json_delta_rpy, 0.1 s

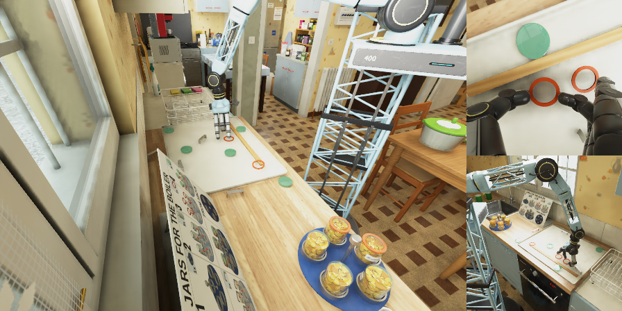R 152 -653 27, -1 17 -99, 92 39 5, 48, tips 0 -37 158, 30 105 172, 0 34 160, -30 101 174. Camera 1113 -154 589, -75 -34 -57, -43 90 2

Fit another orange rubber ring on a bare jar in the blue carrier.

{"arm": {"position": {"x": 7.2, "y": 7.2, "z": 9.1}, "grip": 0.22, "ring": {"ring_x": 0.0, "ring_y": -1.3, "ring_z": 0.1}}}
